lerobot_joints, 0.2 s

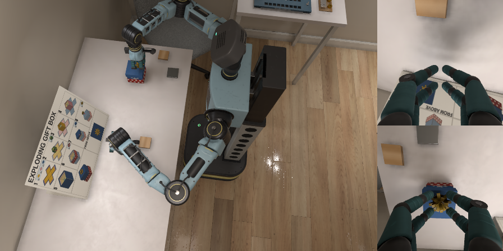R joints 92 38 -81 98 93 -100 -34, 477 -136 921, 0 0 -100, -8 100 0, 22, tips 19 -19 130, 19 19 131, -19 20 130, -19 -20 130. L joints 71 68 -68 109 82 -76 -44, 514 269 872, 30 -19 -94, -7 97 -22, 6, tips 19 11 131, 19 -11 131, -19 -12 131, -19 11 131. Torso joints 589. Base. Camera 160 630 2118, 3 -37 -93, -99 -13 2
{"right_j1.pos": 92.1, "right_j2.pos": 38.0, "right_j3.pos": -81.2, "right_j4.pos": 98.1, "right_j5.pos": 93.2, "right_j6.pos": -99.9, "right_j7.pos": -33.8, "right_grip.pos": 19, "right_thumb_x.pos": 18.7, "right_thumb_y.pos": -19.0, "right_thumb_z.pos": 130.4, "right_index_x.pos": 18.6, "right_index_y.pos": 18.8, "right_index_z.pos": 130.5, "right_middle_x.pos": -18.6, "right_middle_y.pos": 19.5, "right_middle_z.pos": 130.4, "right_ring_x.pos": -18.6, "right_ring_y.pos": -19.9, "right_ring_z.pos": 130.5, "left_j1.pos": 71.4, "left_j2.pos": 67.9, "left_j3.pos": -67.9, "left_j4.pos": 109.1, "left_j5.pos": 82.1, "left_j6.pos": -76.1, "left_j7.pos": -44.4, "left_grip.pos": 5, "left_thumb_x.pos": 18.8, "left_thumb_y.pos": 11.1, "left_thumb_z.pos": 131.0, "left_index_x.pos": 18.6, "left_index_y.pos": -10.9, "left_index_z.pos": 131.2, "left_middle_x.pos": -18.6, "left_middle_y.pos": -11.5, "left_middle_z.pos": 130.9, "left_ring_x.pos": -18.6, "left_ring_y.pos": 11.2, "left_ring_z.pos": 131.0, "t1.pos": 588.7, "forward.pos": 0.0, "left.pos": 0.0, "turn_left.pos": 0.0}

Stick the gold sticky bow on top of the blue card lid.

{"right_j1.pos": 91.3, "right_j2.pos": 35.7, "right_j3.pos": -82.1, "right_j4.pos": 92.8, "right_j5.pos": 91.2, "right_j6.pos": -98.4, "right_j7.pos": -37.1, "right_grip.pos": 6, "right_thumb_x.pos": 18.8, "right_thumb_y.pos": -12.9, "right_thumb_z.pos": 128.5, "right_index_x.pos": 18.6, "right_index_y.pos": 7.2, "right_index_z.pos": 126.6, "right_middle_x.pos": -18.6, "right_middle_y.pos": 7.8, "right_middle_z.pos": 126.5, "right_ring_x.pos": -18.6, "right_ring_y.pos": -8.3, "right_ring_z.pos": 126.6, "left_j1.pos": 71.4, "left_j2.pos": 67.9, "left_j3.pos": -67.9, "left_j4.pos": 109.1, "left_j5.pos": 82.2, "left_j6.pos": -76.1, "left_j7.pos": -44.4, "left_grip.pos": 5, "left_thumb_x.pos": 18.8, "left_thumb_y.pos": 11.3, "left_thumb_z.pos": 131.0, "left_index_x.pos": 18.6, "left_index_y.pos": -10.5, "left_index_z.pos": 131.3, "left_middle_x.pos": -18.6, "left_middle_y.pos": -10.9, "left_middle_z.pos": 131.3, "left_ring_x.pos": -18.6, "left_ring_y.pos": 11.0, "left_ring_z.pos": 131.3, "t1.pos": 588.7, "forward.pos": 0.0, "left.pos": -0.2, "turn_left.pos": 0.0}
